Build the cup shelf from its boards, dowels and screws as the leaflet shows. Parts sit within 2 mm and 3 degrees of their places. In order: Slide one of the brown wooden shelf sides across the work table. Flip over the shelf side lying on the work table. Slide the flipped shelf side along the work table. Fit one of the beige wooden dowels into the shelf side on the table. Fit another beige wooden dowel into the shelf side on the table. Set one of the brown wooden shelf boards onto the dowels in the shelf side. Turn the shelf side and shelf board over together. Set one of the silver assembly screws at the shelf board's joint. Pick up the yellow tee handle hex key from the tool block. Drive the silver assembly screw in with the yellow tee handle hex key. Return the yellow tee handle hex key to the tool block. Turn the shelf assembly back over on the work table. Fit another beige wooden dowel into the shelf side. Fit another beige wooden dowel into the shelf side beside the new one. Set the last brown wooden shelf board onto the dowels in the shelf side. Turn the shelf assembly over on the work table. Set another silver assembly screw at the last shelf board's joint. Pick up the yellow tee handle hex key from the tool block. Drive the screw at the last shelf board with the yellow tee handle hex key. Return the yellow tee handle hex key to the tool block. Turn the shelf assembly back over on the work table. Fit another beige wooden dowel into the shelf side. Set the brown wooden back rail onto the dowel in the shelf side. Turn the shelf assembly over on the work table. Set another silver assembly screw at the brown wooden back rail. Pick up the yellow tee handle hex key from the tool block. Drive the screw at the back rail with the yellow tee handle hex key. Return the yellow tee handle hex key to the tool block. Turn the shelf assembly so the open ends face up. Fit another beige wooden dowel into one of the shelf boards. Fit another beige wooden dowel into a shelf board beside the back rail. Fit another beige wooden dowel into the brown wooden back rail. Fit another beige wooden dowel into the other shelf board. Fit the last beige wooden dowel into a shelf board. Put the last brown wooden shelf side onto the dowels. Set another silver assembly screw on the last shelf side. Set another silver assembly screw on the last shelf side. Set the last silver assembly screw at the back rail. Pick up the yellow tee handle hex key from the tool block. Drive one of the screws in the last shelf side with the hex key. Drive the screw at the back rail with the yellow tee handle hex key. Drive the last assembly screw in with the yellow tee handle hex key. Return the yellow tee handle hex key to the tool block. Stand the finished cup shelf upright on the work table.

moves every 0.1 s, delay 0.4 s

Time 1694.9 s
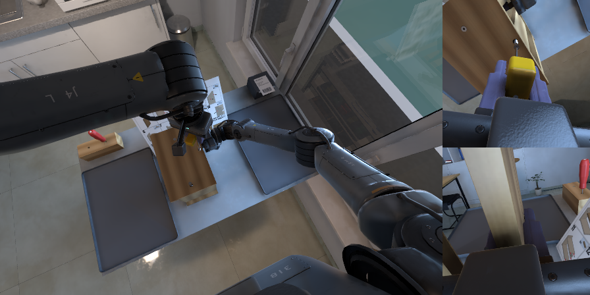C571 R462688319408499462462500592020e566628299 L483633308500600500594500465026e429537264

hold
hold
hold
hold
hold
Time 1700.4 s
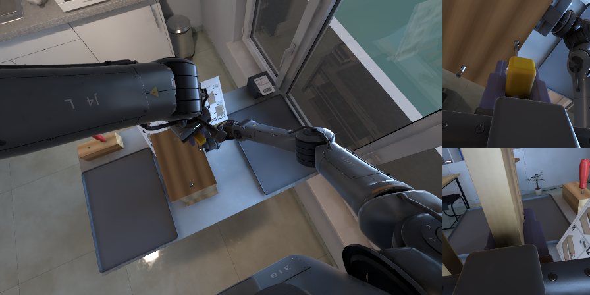C571 R462688319408500462462500592020e567628299 L482635308499600500573501569026e445519258

L501495500500477500500
L501499500500457500500
L500500500500449500500
L500500499500448500500
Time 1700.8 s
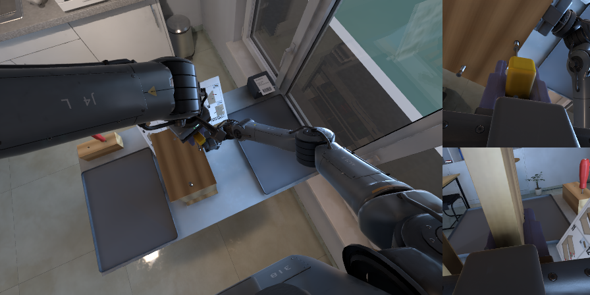C571 R461688319408500462462500592020e567628299 L482634308500600500573500569026e444519258

L500500499500447500500
L501500500500447500500
L501500500500447501500
L501500500500447501500
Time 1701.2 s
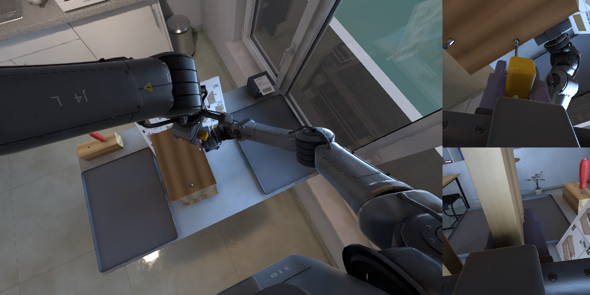C571 R461688319408500462462500592020e566628299 L483633308500600500526500597026e440522259

L500500500500447500500e492512504
L500501500500448500500
L501501501500448500500
L500500500500447500500
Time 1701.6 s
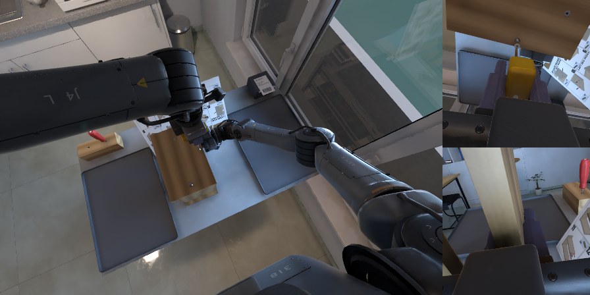C571 R462688319408499462462500592020e566628299 L483633308500600500447500585026e434529262

L500500500500447501500
L501501500500447501500e497511503
L501500501500447500500e500502500
L500500500500447500500e499501500
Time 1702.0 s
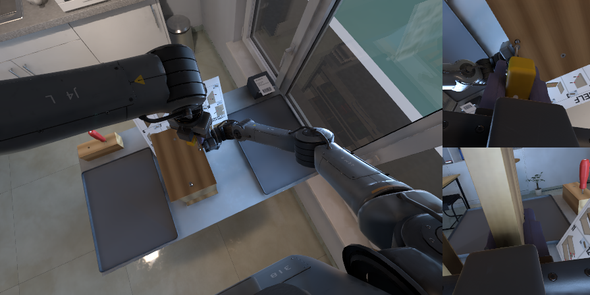C571 R461688318408499462462500592020e566628299 L483633308500600500402500520026e430535263

L500500500500447500500e500501501
L500500500500447500500e500501501
L500500501500447500500e501499500
L500500501500447500500e500500500
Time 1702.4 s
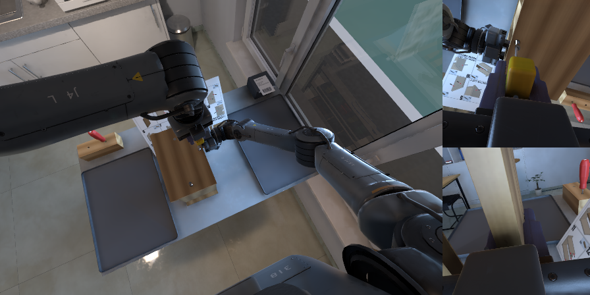C571 R462688319408499462462500592020e567628299 L483633308500600500419500442026e429539264

L500500500500448500500e500499500
L499500500500447500500e500500500
L499500500500447500500e500499499
L500500500500447500500e500500499
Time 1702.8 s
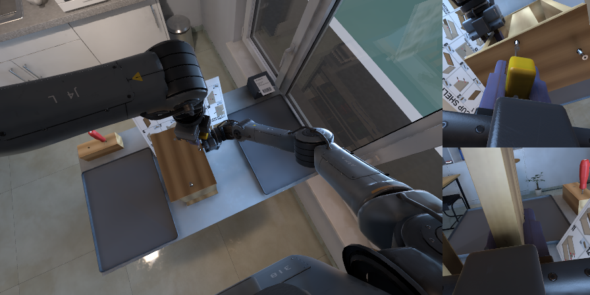C571 R461688318408499462462500592020e566628299 L483634309500600500487500401026e428540265

L500499500500447500500e499502500
L499499500500451500500e499499500
L499500500500470500500
L500500500500490500500
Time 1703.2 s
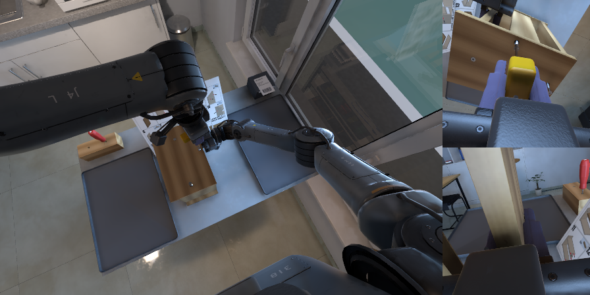C571 R462688319408499462462500592020e566629299 L483634309500600500564500423026e428540265

hold
hold
hold
L500500500
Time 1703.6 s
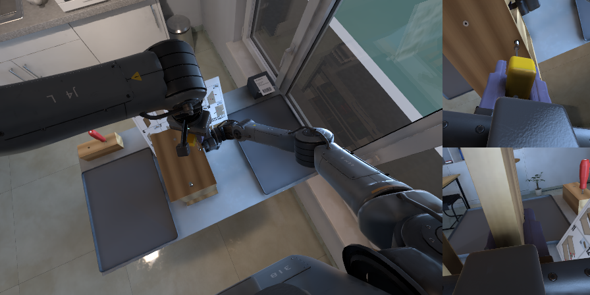C571 R462688319408499462462500592020e566628299 L482633309500600500598500479026e428540265

hold
hold
hold
hold
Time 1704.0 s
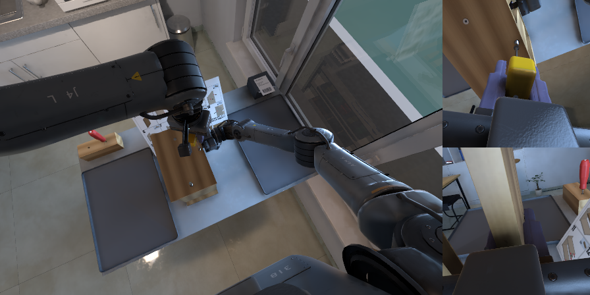C571 R462688318408499462462500592020e566628299 L482633309500600500598500480026e428540265

hold
hold
hold
L500500500500499500500
hold
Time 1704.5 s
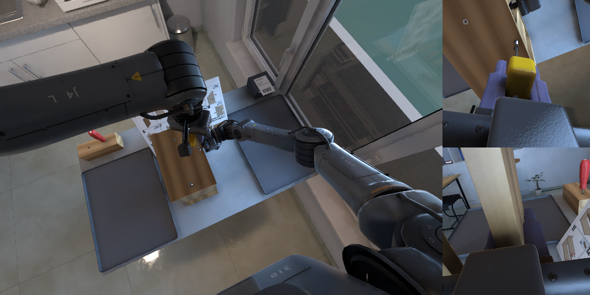C571 R462688319408499462462500592020e566628299 L482633309500600500598500480026e428540265

hold
hold
L500500500500501500500
L499500499500502500500
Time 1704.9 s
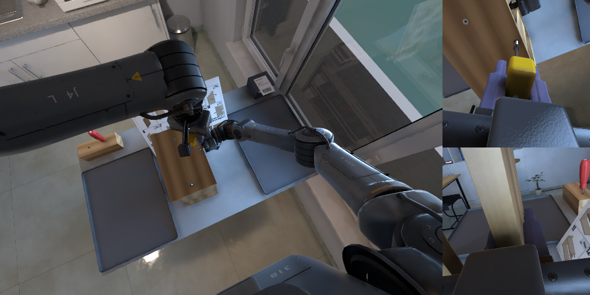C571 R462688319408499462462500592020e566628299 L482634309500600500598500480026e428540265

L499501499
L500502499
L501502499
L500502500
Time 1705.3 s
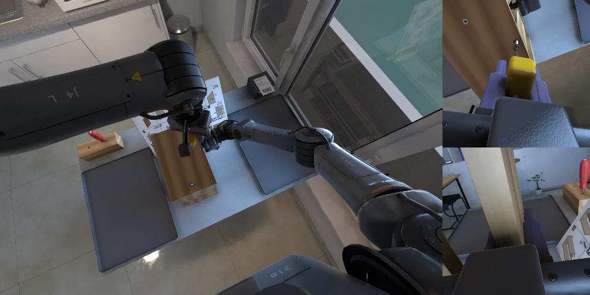C571 R462688319408499462462500592020e566628299 L483634309500600500598500480026e428540265

L500503500
hold
L500501500
hold
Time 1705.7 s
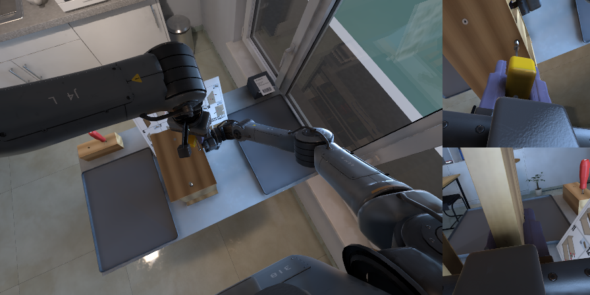C571 R462688319408499462462500592020e566628299 L482634308500600500598500479026e428540265

hold
hold
L500503499
L499505499500504500500
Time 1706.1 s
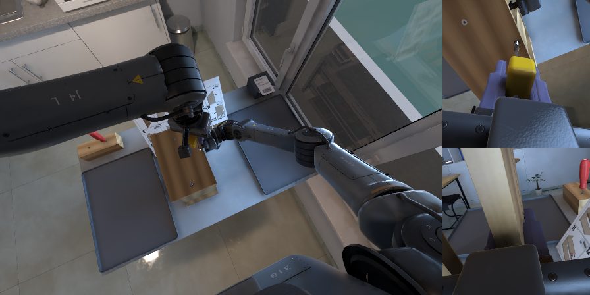C571 R462688319408499462462500592020e566628299 L482635308500600500598500479026e428541265

L500506499500523500500e503495499
L500506499500543500500
L500506499500552500500e508489498
L500506499500554500500
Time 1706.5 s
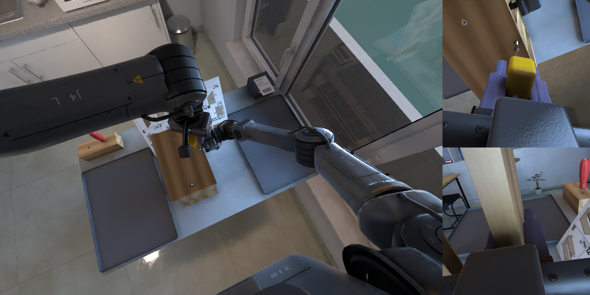C571 R462688319408500462462500592020e566628299 L482635308500600500598500478026e428541265

L501506499500554500500e509488498
L500507499500554500500
L500507499500555500500
L500507499501555499500e510488497
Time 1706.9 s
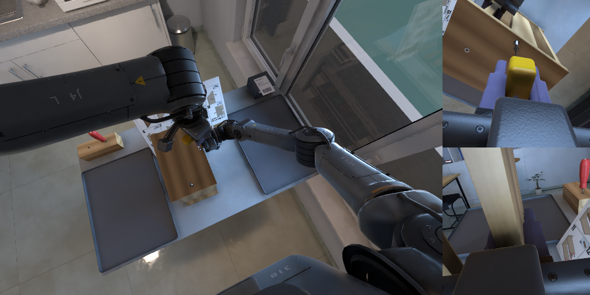C571 R462688318408500462462500592020e566628299 L483635308500600500566499425026e430536264

L500507499501555499500
L501507499501555500500
L501507499501554500500e513489497
L501507499501554499500
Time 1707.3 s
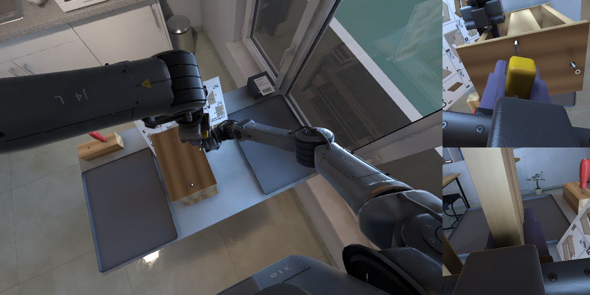C571 R462688318408500462462500592020e566628299 L483635308500600499491499400026e434531263

L500506499501555499500
L500506499501555499500e506497499
L500506499501555499500e499503501
L500506499501555499500e499503501
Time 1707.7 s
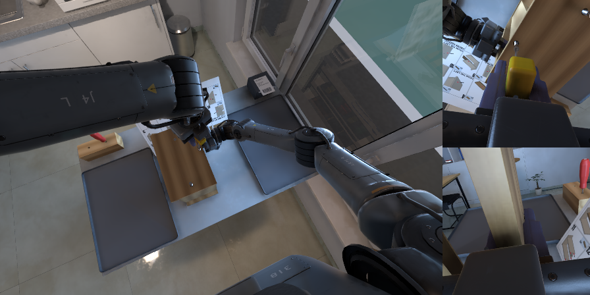C571 R462688319408500462462500592020e566628299 L483635308499600499421499438026e440524261

L500506499500554499500e500502502
L501507499500555500500e498504503
L500507499500555500500
L500507499500554499500e500502501
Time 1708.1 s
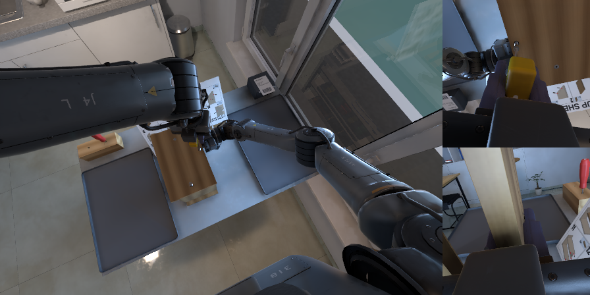C571 R462688318408500462462500592020e566628299 L483635308500600499401500516026e442521259

L500506499500555499500e494506502
L500506499500555499500e498504502
L500506499500554499500e500502501
L500506499500555500500e500502502
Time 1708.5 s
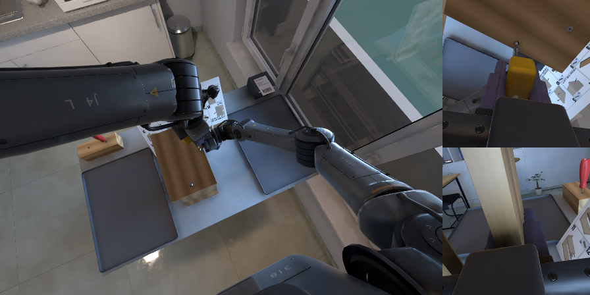C571 R462688318408500462462500592020e566628299 L483635308499600499444500583026e443521259

L501506499500555500500
L501506499500551500500e508497500
L500506499500532500500
L500506499500512500500
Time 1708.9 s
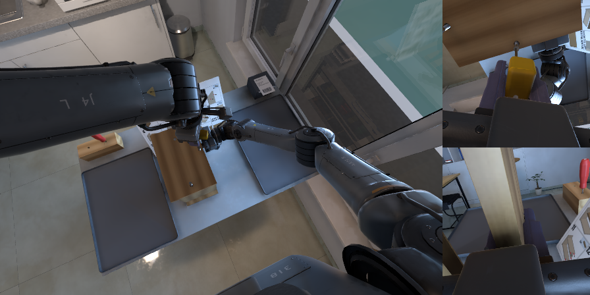C571 R462688318408500462462500592020e567628299 L482635308500600500521500598026e442521259

hold
hold
hold
L500503499500500500500
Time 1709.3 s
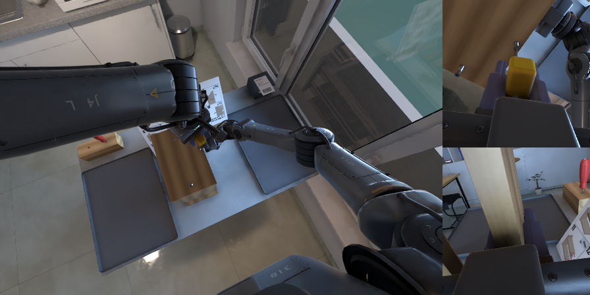C571 R462688318408500462462500592020e566628299 L482636308500600500571500570026e445520259

L500500499
L501496499500500500500
L501493500500496500500
L500495500499477499500
L499499500499457499500
L500500500500449500500
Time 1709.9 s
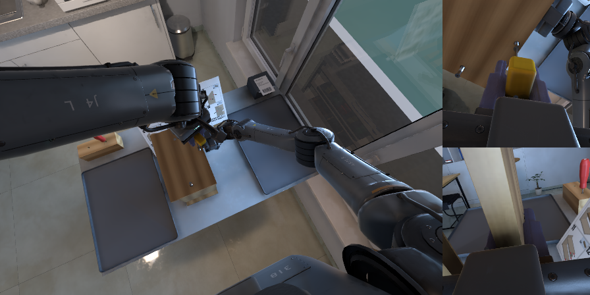C571 R462688319408500462462500592020e566628299 L482635308500600501571500570026e444520259

L500500500500448501500
L500500500500447501500
L500500499500447500500e490511503
L500500499500447500500
